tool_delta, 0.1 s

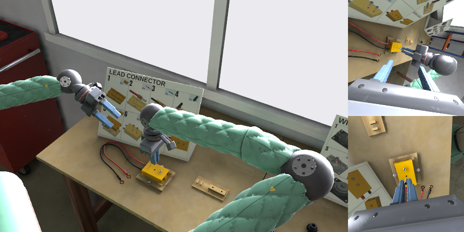R -59 901 799, 0 100 0, -51 0 -86, 8. L -212 782 883, 76 53 -39, 47 -85 -24, 67. Base. Camera 1858, 1 65 76, 100 -1 0

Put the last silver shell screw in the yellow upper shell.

R500500508500500500492 L500500500
